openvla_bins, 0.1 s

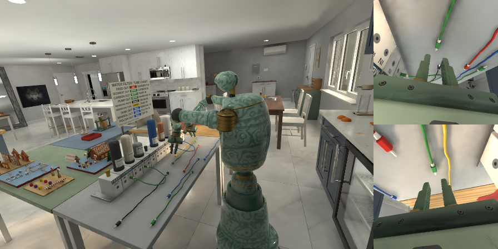R 63 106 1705, 28 69 66, -90 -4 43, 24. L -104 218 1361, -15 97 -19, 91 6 -42, 24. Base. Camera 654, -8 -96 -27

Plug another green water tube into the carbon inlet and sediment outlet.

131 137 134 129 129 129 56 128 139 127 127 127 127 56 128 128 128
